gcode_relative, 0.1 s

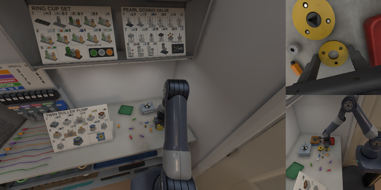R 482 -115 13, -1 0 -100, 1 -100 0, 58. Base. Camera 26 135 774, 77 -16 -62, -20 -98 0

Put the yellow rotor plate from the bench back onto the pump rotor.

G91 G1 X1.0 Y0.0 Z8.3 A0.5 B0.0 C0.0 S48.5
